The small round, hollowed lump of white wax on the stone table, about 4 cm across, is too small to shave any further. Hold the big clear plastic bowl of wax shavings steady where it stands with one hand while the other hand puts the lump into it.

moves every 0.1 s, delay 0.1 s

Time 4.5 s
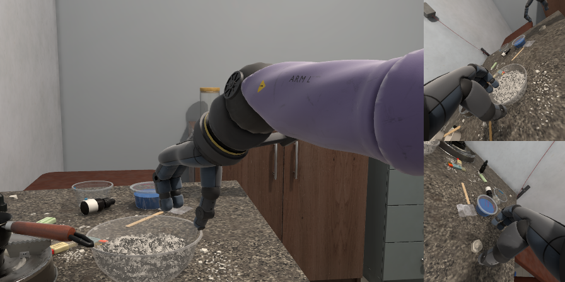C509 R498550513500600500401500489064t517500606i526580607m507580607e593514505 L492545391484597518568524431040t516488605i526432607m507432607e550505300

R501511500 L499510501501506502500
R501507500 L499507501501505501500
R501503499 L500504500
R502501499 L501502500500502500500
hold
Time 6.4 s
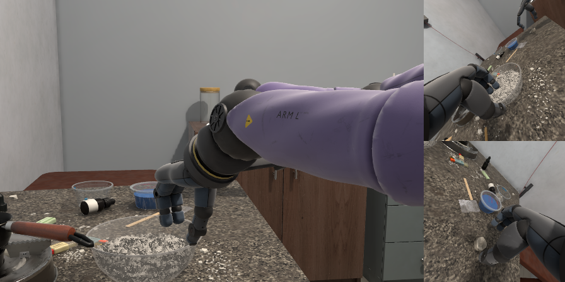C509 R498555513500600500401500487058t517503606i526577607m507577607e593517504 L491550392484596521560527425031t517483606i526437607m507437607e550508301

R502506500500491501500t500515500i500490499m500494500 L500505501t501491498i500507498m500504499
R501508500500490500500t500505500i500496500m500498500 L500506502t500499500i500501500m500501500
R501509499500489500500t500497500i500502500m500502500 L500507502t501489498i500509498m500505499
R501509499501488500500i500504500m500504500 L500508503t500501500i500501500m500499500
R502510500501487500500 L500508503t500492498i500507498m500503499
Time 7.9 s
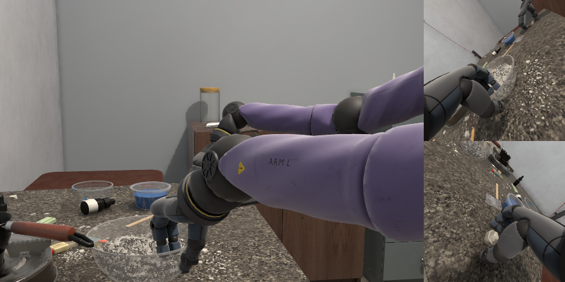C509 R498569513499600499419499441054t517506606i526575607m507575607e579523496 L489562396484596521560527425024t516479605i526440606m507440606e552514308

Ri500499500m500499500 Lt500499500i500501500m500501500
R502499497t500503500i500495500m500495500 L501499500t500495500i500505500m500505500
R503499497 L501500500
Ri500495500m500495500 L501500500i500505500m500505500
R502498498t500503500i500495500m500495500 Lt500497500i500505500m500505500
Ri500495500m500495500 Lt500497500i500505500m500505500
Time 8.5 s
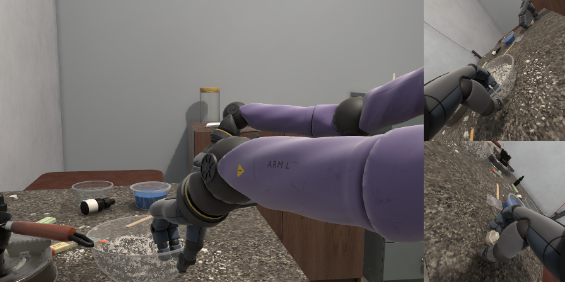C509 R498569513500600499419499441046t517508606i526569607m507569607e580524496 L489562396484596521560526425013t516475605i526446607m507446607e552514308

Rt500503500i500495500m500495500 Lt500496500i500505500m500503500
Rt500503500i500495500m500495500 Lt500496500i500499500m500499500
Rt500504500i500495500m500495500 Lt500496500
Rt500505500i500495500m500495500 Lt500496500
Rt500505500i500495500m500495500 Lt500496500
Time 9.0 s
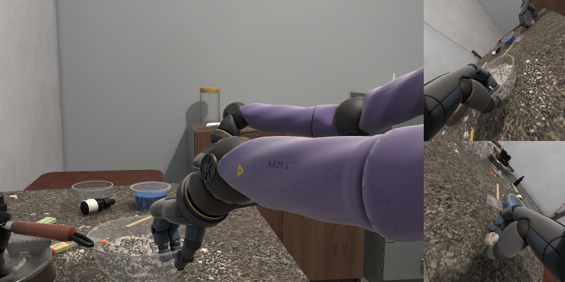C509 R498569513500600499419499441033t517513606i526562607m507562607e580524496 L489562396484596521560526425007t517469605i526447607m507447607e552514309

Rt500502500i500495500m500497500 Lt500496500
Rt499500500i500494500m500500499 Li500501500m500501500
R502496499i500494499 Lt500497499i500504499m500503499
R502495499 Lt501493497i500507497m500504498
R501491499m500502500 Lt501489495i500509496m500505498
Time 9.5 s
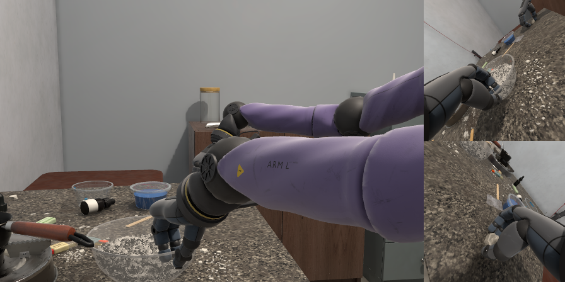C509 R498569513500600499419499441030t517512606i526558607m507558607e580524496 L489562396484596521560526425001t517465605i526449606m507449606e552514309

R501487498i500495500m500502500 Lt501490496i500508497
R501483497
R501481495
R500479492t500505499i500498499m500499499
R499477489t500510499i500495499m500497499 Lm500503499
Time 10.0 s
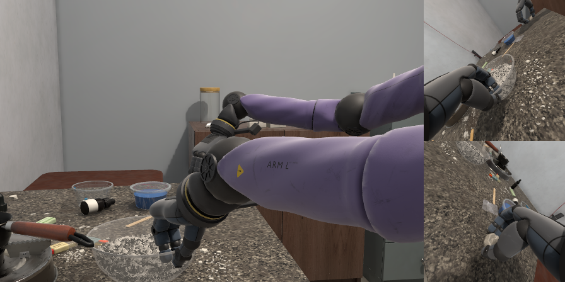C509 R498562512500600499419499441030t517512606i526558607m507558607e581522497 L489562396484596521560527425000t517464605i526450606m507450606e552514309

R498475485t501514498i500492498m500495499
R497474481t500515497i500491497m500494498
R496475475e500494502
R495475471
R493476466i500491497
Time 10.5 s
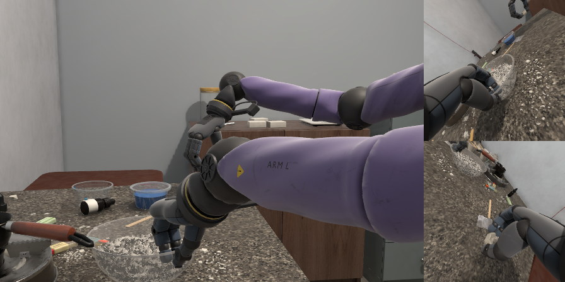C509 R495549502500600499419499441027t518515606i526557607m507557607e582519499 L489562396484596521560527425000t517464605i526450606m507450606e552514309

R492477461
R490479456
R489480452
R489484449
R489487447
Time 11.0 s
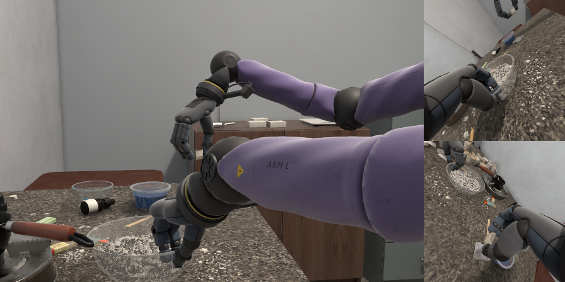C509 R490539479500600499419499441027t518515606i526557607m507557607e577519497 L489562396484596521560527425000t517464605i526450606m507450606e552514309

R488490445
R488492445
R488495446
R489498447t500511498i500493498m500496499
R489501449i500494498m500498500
